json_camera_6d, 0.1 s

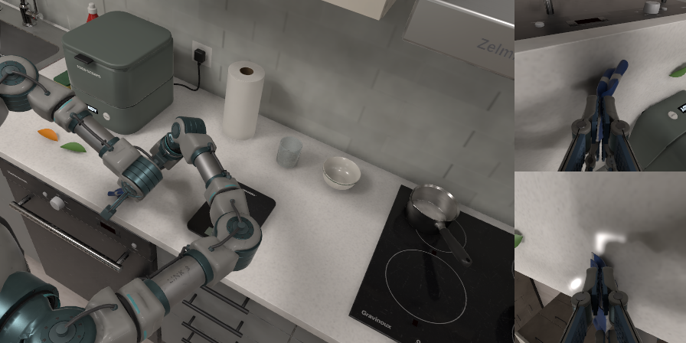R -294 -3 1171, -60 43 68, 68 72 15, 2. L -326 49 1102, -38 18 91, -69 -71 -15, 4. Base. Camera 931, 14 -69 -71
{"right": {"position": [-0.294, -0.003, 1.171], "rotation": [0.420, -0.551, 0.721, 0.683, 0.715, 0.149], "gripper": 0.002}, "left": {"position": [-0.326, 0.049, 1.102], "rotation": [-0.616, 0.681, -0.395, -0.688, -0.710, -0.150], "gripper": 0.004}, "base": [0.000, 0.000, 0.000]}

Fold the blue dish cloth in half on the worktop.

{"right": {"position": [-0.276, 0.017, 1.176], "rotation": [0.421, -0.546, 0.724, 0.701, 0.702, 0.122], "gripper": 0.001}, "left": {"position": [-0.308, 0.071, 1.108], "rotation": [-0.615, 0.688, -0.386, -0.705, -0.699, -0.122], "gripper": 0.006}, "base": [0.000, 0.000, 0.000]}
